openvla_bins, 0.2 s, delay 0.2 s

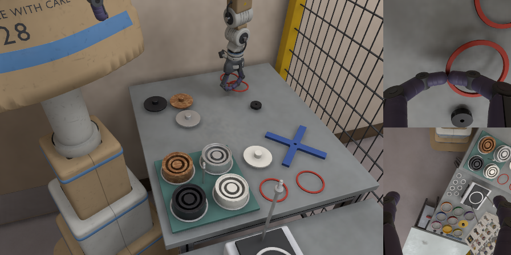R -178 -122 355, 0 73 69, 78 -44 45, 126, tips 0 -74 146, 0 74 147. L 160 -153 1190, 1 73 69, 80 -41 43, 0, tips 0 9 130, 0 -7 131. Base. Camera 740, -1 -72 -69

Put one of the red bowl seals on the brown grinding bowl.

128 128 128 128 128 128 255 128 128 128 128 128 128 128 121 121 128 128 128 1 128 128 128 128 128 128 128 128 128
